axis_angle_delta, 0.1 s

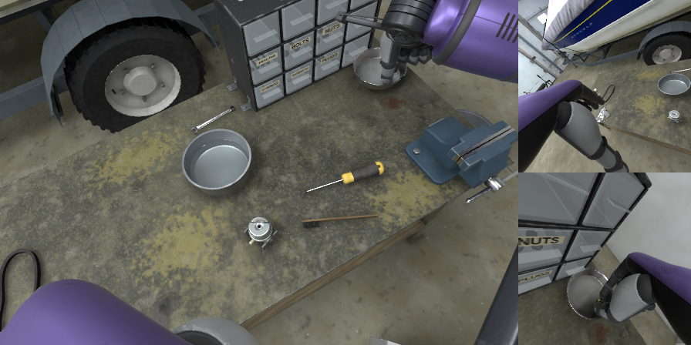R 480 -923 44, 0 0 -100, -28 -96 0, 7, tips 26 58 218, 27 105 219, 11 77 128, -17 71 114, -38 69 102. L 650 -128 445, 0 0 -100, -100 0 0, 168, tips 26 18 216, 37 -182 218, 7 -183 219, -22 -184 213, -49 -181 180. Camera 560 -166 771, 23 -43 -87, -95 -29 -11

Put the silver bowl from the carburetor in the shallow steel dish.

right position: 0.0 0.0 0.1; gripper: 0.7; thumb: 0.0 0.0 0.0; index: 0.0 0.1 0.0; middle: 0.0 0.0 0.2; ring: 0.0 0.0 0.2; little: 0.0 -0.1 0.2
left position: 0.0 0.0 0.0
